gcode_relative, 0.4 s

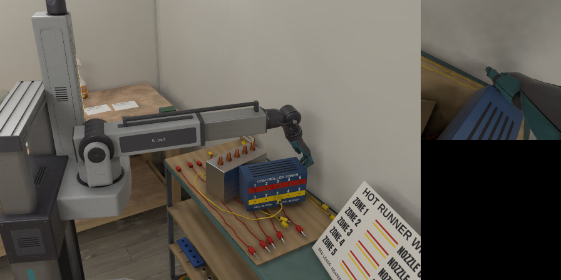R 777 89 1004, -32 -4 -95, 94 14 -32, 0, tips 64 96 80, 23 88 110, 5 93 116, -13 85 111, -38 74 96. Base. Camera 249 -1257 1884, 13 87 -48, 99 -14 1

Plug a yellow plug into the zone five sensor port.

G91 G1 X-4.4 Y-0.8 Z6.5
M100 (little) -1.9 -0.1 -0.3
